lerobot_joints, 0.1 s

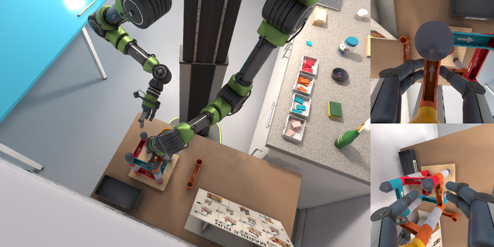R joints -52 -57 139 -68 -76 -92, 247 -270 1096, 38 -24 -90, -83 34 -44, 49, tips 0 -34 145, 12 32 146, -12 32 146. L joints -45 19 89 33 -91 120, 412 -188 1087, 2 5 -100, -36 -93 -5, 21, tips 0 19 144, 12 -20 146, -12 -20 146. Torso joints 843. Base. Camera 736 -95 2065, -45 1 -89, -3 100 3
{"right_j1.pos": -52.2, "right_j2.pos": -57.3, "right_j3.pos": 139.2, "right_j4.pos": -67.5, "right_j5.pos": -75.9, "right_j6.pos": -91.9, "right_grip.pos": 39, "right_thumb_x.pos": 0.0, "right_thumb_y.pos": -33.8, "right_thumb_z.pos": 145.4, "right_index_x.pos": 11.5, "right_index_y.pos": 32.1, "right_index_z.pos": 146.3, "right_middle_x.pos": -11.5, "right_middle_y.pos": 32.1, "right_middle_z.pos": 146.3, "left_j1.pos": -45.0, "left_j2.pos": 19.3, "left_j3.pos": 88.8, "left_j4.pos": 33.3, "left_j5.pos": -90.8, "left_j6.pos": 119.6, "left_grip.pos": 17, "left_thumb_x.pos": 0.0, "left_thumb_y.pos": 18.7, "left_thumb_z.pos": 144.3, "left_index_x.pos": 11.5, "left_index_y.pos": -19.6, "left_index_z.pos": 146.0, "left_middle_x.pos": -11.5, "left_middle_y.pos": -19.5, "left_middle_z.pos": 146.0, "t1.pos": 843.1, "forward.pos": 0.0, "left.pos": 0.0, "turn_left.pos": 0.0}

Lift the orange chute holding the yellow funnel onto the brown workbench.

{"right_j1.pos": -52.1, "right_j2.pos": -57.3, "right_j3.pos": 139.2, "right_j4.pos": -67.5, "right_j5.pos": -75.9, "right_j6.pos": -92.0, "right_grip.pos": 39, "right_thumb_x.pos": 0.0, "right_thumb_y.pos": -33.4, "right_thumb_z.pos": 145.3, "right_index_x.pos": 11.5, "right_index_y.pos": 32.9, "right_index_z.pos": 146.7, "right_middle_x.pos": -11.5, "right_middle_y.pos": 32.9, "right_middle_z.pos": 146.7, "left_j1.pos": -44.8, "left_j2.pos": 19.8, "left_j3.pos": 91.4, "left_j4.pos": 33.4, "left_j5.pos": -93.5, "left_j6.pos": 121.1, "left_grip.pos": 5, "left_thumb_x.pos": 0.0, "left_thumb_y.pos": -0.3, "left_thumb_z.pos": 136.4, "left_index_x.pos": 11.5, "left_index_y.pos": -3.1, "left_index_z.pos": 140.1, "left_middle_x.pos": -11.5, "left_middle_y.pos": -4.0, "left_middle_z.pos": 140.6, "t1.pos": 843.1, "forward.pos": 0.0, "left.pos": 0.0, "turn_left.pos": 0.0}
